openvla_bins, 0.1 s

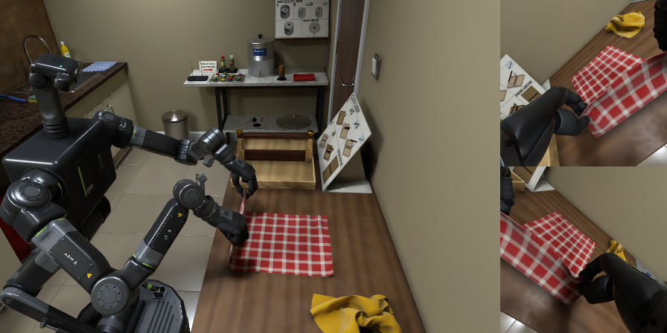R -47 219 1012, 5 82 57, 100 -3 -4, 0, tips 15 44 122, 23 54 126, 6 54 123, -10 42 56, -22 42 51. L -21 97 1200, 4 86 50, -97 -8 22, 0, tips 16 -45 123, 23 -57 125, 6 -58 124, -10 -43 57, -21 -42 52. Base. Camera 833, -4 -84 -54

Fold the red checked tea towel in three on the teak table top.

128 128 128 128 128 128 0 128 128 128 128 128 128 128 128 128 128 128 128 128 128 128 128 128 128 128 128 128 0 128 128 128 128 128 128 128 128 128 128 128 128 128 128 128 128 128 128
